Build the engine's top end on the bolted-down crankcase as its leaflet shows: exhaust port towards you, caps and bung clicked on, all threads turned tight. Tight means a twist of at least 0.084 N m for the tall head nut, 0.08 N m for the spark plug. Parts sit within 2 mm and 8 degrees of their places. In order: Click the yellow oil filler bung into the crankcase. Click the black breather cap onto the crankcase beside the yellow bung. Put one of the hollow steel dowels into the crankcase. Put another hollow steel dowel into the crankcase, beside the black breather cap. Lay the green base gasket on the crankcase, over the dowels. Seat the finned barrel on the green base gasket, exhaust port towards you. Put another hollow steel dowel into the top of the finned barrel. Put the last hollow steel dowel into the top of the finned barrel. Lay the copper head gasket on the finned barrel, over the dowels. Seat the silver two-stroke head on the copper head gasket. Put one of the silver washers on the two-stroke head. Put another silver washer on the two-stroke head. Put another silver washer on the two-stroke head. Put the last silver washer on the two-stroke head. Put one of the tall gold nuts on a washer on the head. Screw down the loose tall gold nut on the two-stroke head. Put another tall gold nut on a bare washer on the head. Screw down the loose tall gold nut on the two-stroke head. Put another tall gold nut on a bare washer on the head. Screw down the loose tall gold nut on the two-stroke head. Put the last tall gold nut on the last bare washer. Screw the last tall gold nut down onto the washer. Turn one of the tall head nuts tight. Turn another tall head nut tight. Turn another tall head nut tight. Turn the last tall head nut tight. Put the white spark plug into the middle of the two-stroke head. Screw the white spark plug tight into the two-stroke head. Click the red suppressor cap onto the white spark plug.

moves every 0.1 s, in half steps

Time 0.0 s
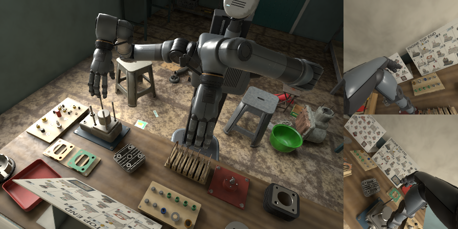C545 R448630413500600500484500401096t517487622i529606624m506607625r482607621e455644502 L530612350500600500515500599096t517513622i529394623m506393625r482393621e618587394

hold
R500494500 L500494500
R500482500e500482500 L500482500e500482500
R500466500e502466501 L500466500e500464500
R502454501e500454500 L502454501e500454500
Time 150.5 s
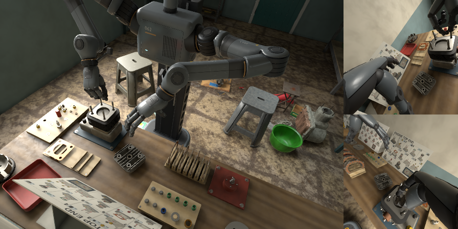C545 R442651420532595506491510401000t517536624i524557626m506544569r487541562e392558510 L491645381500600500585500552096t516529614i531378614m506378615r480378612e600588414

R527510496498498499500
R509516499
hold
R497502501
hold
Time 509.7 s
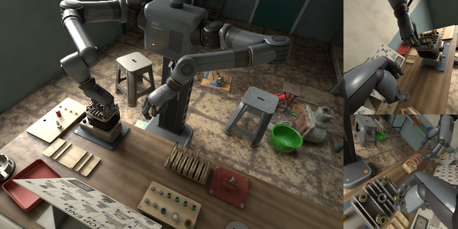C545 R440656404479598502596521481021t516528623i525565625m506566625r487540567e400593488 L499645395500600500586500552047t517485624i526422625m506422625r487460566e607585430

R498500499
hold
hold
R504498500501500498500t501505500i500495500m500494500
R504498500
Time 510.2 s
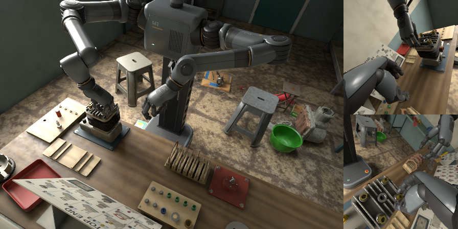C545 R440656404479598503596521481021t516528623i525565625m506566625r487540567e400593487 L499645395500600500586500552047t517485624i526422625m506422625r487460566e607585430

Ri500495500m500494499
R500500500500502500500t500504500i500495500m500494499
Rt500503500i500497500m500494500
R500500500498510499500t500504500i500500499
R498500499500548500500t500505499i500495499m500498499e489480522
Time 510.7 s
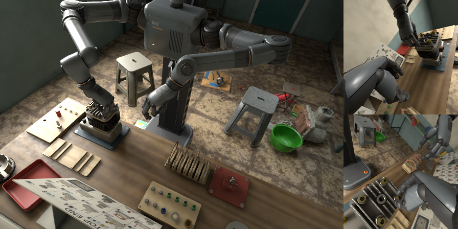C545 R441656404480598504595520478008t517534624i525560625m506556625r487540567e400593487 L499645395500600500586500552047t517485624i526422625m506422625r487460566e607585430

R499500497500588500500t502520493i499488496m500492495r500500498
R499500497500602500500t504530485i499482493m500487491r500500497
R500500500499602497500t506535481i498481491m500483490
R501498498498602499500t508534482m500485491r500500497
R501498498500602500500t510534483i498480491m500486493r500500497
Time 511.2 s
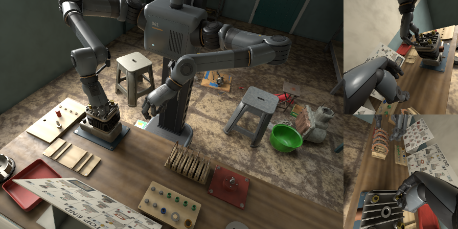C545 R441656404491598518543520412001t511538622i524558624m506554622r487540563e396586495 L498645396500600500586500552047t517485624i526422625m506422625r487460566e607585430

R501498498500602500500t512533483e505480498
R501500498500608500500t513533483r500500497
R501500498500612500500
R501500498500614500500t511534483m500485491r500501497
R503502499501614498500e529498455
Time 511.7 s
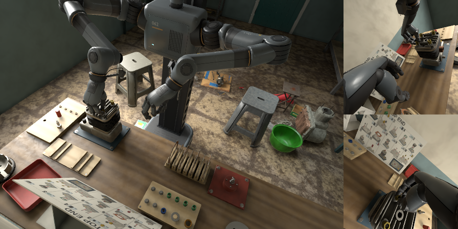C545 R440656404510598518458521412000t510538622i524557624m506549621r487540560e399583491 L498645396500600500586500552047t517485624i526422625m506422625r487460566e607585430

R501502498502616501500t511534483i498479491m500489494r500501498
R501502498502616501500t513531484i498479491m500492496r500501498e541500445
R501508498502616501500
R503510499502616501500m500488494r500501499e544508449
R503510499502616501500e542512454
